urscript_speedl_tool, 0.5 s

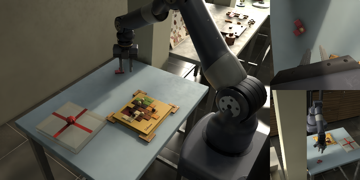R -42 593 955, 1 100 -1, 100 -1 -4, 32. Base. Camera 660, 0 60 80, 100 0 0

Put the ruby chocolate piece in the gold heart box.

speedl(in_tool([0.119, -0.052, 0.019, 0.01, 0.00, -0.35]), a=5)
rq_move(181)
set_base([0.000, 0.000, 0.000])
